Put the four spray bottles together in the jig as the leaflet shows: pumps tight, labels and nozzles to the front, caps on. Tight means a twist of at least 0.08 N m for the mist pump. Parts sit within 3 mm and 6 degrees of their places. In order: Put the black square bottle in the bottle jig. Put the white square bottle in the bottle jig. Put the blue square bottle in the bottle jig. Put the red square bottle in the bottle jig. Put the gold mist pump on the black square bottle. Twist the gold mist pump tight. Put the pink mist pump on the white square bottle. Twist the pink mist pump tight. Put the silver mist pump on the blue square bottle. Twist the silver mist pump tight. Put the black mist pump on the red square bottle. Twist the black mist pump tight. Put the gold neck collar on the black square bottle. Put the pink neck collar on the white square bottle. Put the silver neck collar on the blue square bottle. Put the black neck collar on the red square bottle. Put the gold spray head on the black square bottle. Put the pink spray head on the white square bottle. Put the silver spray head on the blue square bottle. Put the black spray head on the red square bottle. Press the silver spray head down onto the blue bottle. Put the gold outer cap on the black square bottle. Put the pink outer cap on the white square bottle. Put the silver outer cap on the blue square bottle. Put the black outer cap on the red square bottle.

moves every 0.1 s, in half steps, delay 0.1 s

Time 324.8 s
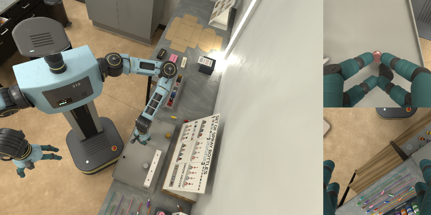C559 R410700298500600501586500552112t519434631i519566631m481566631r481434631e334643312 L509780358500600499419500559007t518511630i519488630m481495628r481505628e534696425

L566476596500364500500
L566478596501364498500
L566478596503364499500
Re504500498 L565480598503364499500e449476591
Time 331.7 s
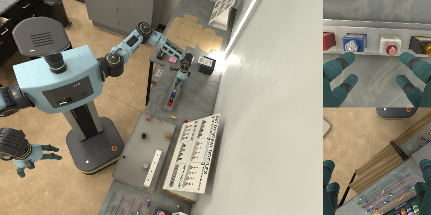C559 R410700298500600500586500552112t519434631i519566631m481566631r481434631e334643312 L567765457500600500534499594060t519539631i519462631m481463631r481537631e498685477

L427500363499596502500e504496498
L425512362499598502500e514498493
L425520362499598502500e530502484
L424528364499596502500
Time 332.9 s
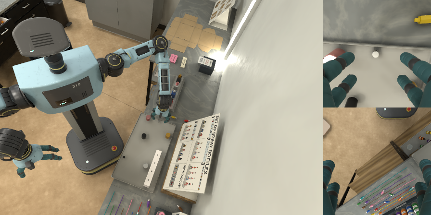C559 R410700298500600501586500552112t519434631i519566631m481566631r481434631e334643312 L535784394500600501595500470061t519539631i519462631m481461631r481539631e520687459

L489536491
L497518498498502499500
hold
hold
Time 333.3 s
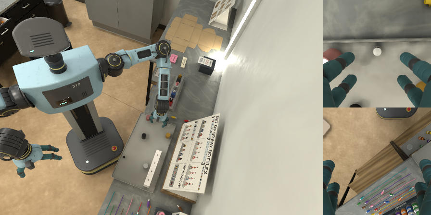C559 R410700298500600501586500552112t519434631i519566631m481566631r481434631e334643312 L533790391500600500593500464061t519539631i519462631m481461631r481539631e524690453

hold
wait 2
L499512502t500488500i500512500m500512500r500488500
L498524503
L497530501t500488500i500512500m500512500r500488500
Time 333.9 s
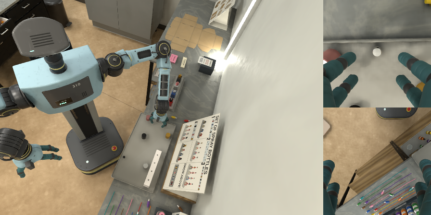C559 R410700298500600501586500552112t519434631i519566631m481566631r481434631e334643312 L533791391500600500593500464050t519533631i519467631m481466631r481534631e524690452

L499526502t500488500i500512500m500512500r500488500
L497518501t500488500i500512500m500512500r500488500
Lt500488500i500512500m500512500r500488500
Lt500497500i500506500m500506500r500494500
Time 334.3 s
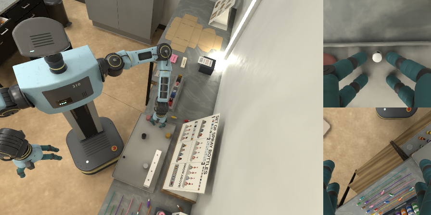C559 R410700298500600501586500552112t519434631i519566631m481566631r481434631e334643312 L533795391500600500593500464022t519518631i519479631m481480631r481520631e526691450

Lt500492497i500515495m500512496r500487496
Lt500485493i500526488m500522489r500477489
Lt500481490i500531483m500528484r500472484
Lt500483492i500526486m500520489r500481489
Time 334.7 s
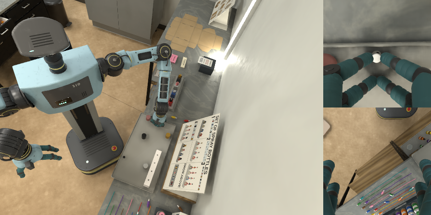C559 R410700298500600501586500552112t519434631i519566631m481566631r481434631e334643312 L533795391500600500593500464006t519511629i519489629m481494627r481505627e526691450

L497496501i500524487
L497488501
L501474503
L507454512500490500500r500482489
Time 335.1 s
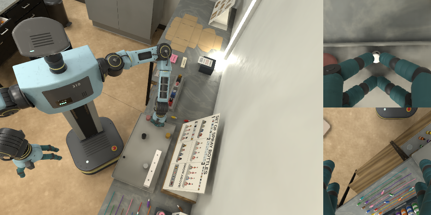C559 R410700298500600501586500552112t519434631i519566631m481566631r481434631e334643312 L533795391500600500593500464005t519510629i519489629m481495627r481505627e526691450

L514434526500478500500
Re500498500 L526420551500454500500e451480571
L543412574500434500500e434480581
L554416593500414500500e426484580
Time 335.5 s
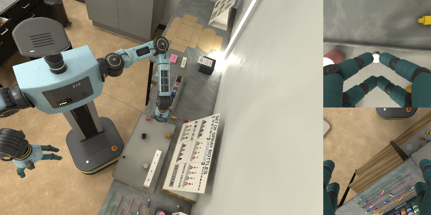C559 R410700298500600501586500552112t519434631i519566631m481566631r481434631e334643312 L537783397501600500598499480006t519510629i519488630m481495627r481505627e521688457

L562424606502402501500i500527485e426486573
L567434613502394501500e428490563
L571442618500390500500
L573450622500386500500
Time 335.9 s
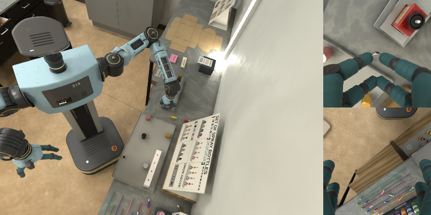C559 R410700298500600501586500552112t519434631i519566631m481566631r481434631e334643312 L547771414500600500594500535007t519510629i519487630m481495627r481505627e508685470

L575460626500384500500e458496527
L575472626500384500500e476500515
L574488621500388500500e487508508
L560512602503406499500
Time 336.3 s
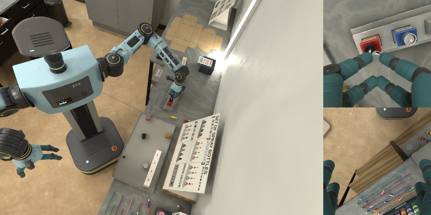C559 R410700298500600501586500552112t519434631i519566631m481566631r481434631e334643312 L560765435500600499552501586007t519510629i519487631m481495627r481505627e501684476

L545534580503428499500
L526540548501456498500
L512536525501478498500
L502522508
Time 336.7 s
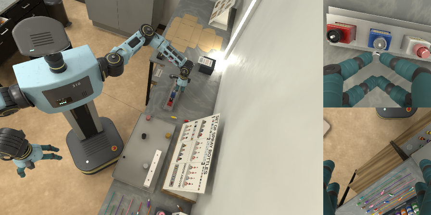C559 R410700298500600501586500552112t519434631i519566631m481566631r481434631e334643312 L567770447499600499515501599007t519510629i519487631m481495627r481505627e502686475

hold
hold
L497500501501500498500i500528483
hold
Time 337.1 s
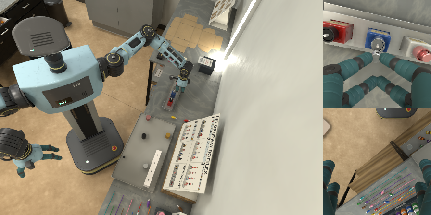C559 R410700298500600501586500552112t519434631i519566631m481566631r481434631e334643312 L568772448500600500513500599007t519510629i519487631m481495627r481505627e503686474

hold
hold
L491500503500494500500
L484502506500488500500
L483504508500488500500
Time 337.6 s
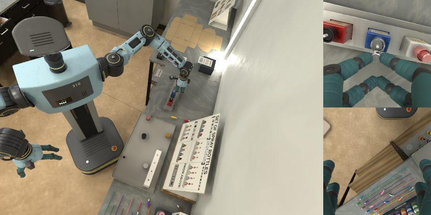C559 R410700298500600501586500552112t519434631i519566631m481566631r481434631e334643312 L567772448500600500512500599007t519510629i519487630m481495627r481505627e503686474

L488506507500492500500
L492506504500496500500
L496506502
L497508501
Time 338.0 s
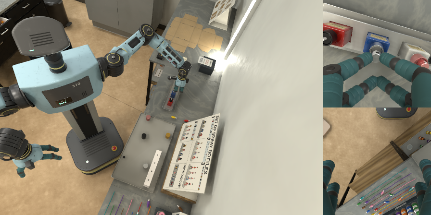C559 R410700298500600501586500552112t519434631i519566631m481566631r481434631e334643312 L566773449500600500506500600007t519510629i519487630m481495627r481505627e501686475

L497512501
L497514501
L497514501
L497510501e502508501
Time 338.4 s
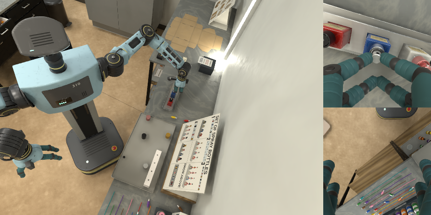C559 R410700298500600501586500552112t519434631i519566631m481566631r481434631e334643312 L565775449500600500506500600006t519510629i519488630m481495627r481505627e502686475

hold
L499502502
L499498502
hold
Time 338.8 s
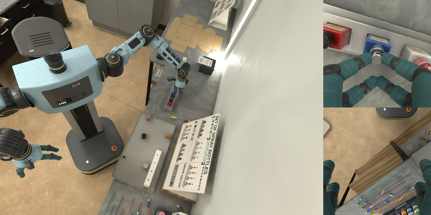C559 R409700298500600501586500552112t519434631i519566631m481566631r481434631e334643312 L565776449500600500506500600007t519511629i519487630m481495627r481505627e502687475

hold
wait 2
L498500499500504500500
L498500499500510500500
L498500499500514500500
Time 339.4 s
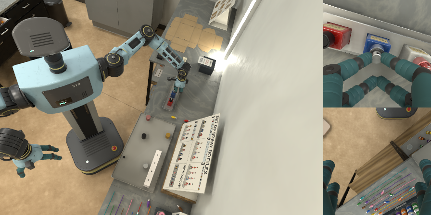C559 R410700298500600501586500552112t519434631i519566631m481566631r481434631e334643312 L565776449500600500507500600007t519511629i519488630m481495627r481505627e502687475

L498500499500514500500
hold
hold
hold
